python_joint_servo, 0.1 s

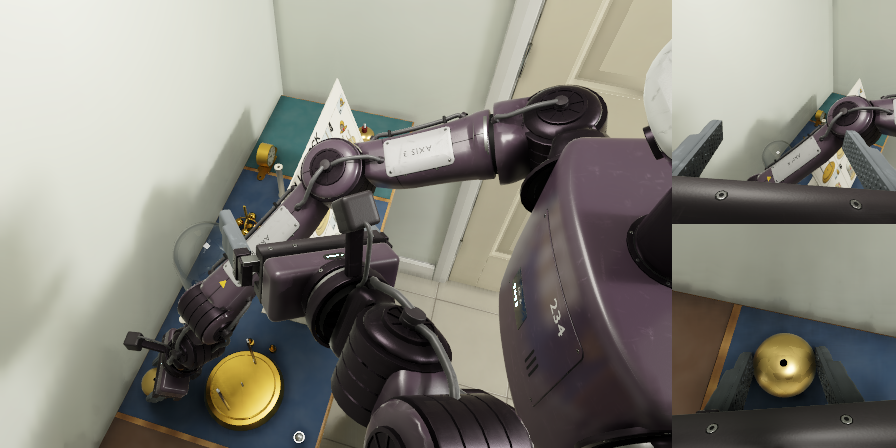R joints 71 7 -111 46 -33 -20 -54, 693 -61 38, 56 3 -83, 5 -100 0, 56. L joints 86 43 -41 133 -64 -3 -77, 402 -44 592, 42 -83 -36, -90 -34 -27, 110. Torso joints 850. Base. Camera 347 255 1017, 2 -57 -82, -100 -3 0
right.servo_j([1.233, 0.121, -1.940, 0.808, -0.574, -0.355, -0.939])
right.gripper.move(0.056)
left.servo_j([1.506, 0.756, -0.722, 2.316, -1.125, -0.056, -1.338])
left.gripper.move(0.110)
torso.move(0.850)
base.move(0.000, 0.000, 0.000)

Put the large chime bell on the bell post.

right.servo_j([1.271, 0.162, -1.922, 0.893, -0.613, -0.380, -0.918])
right.gripper.move(0.049)
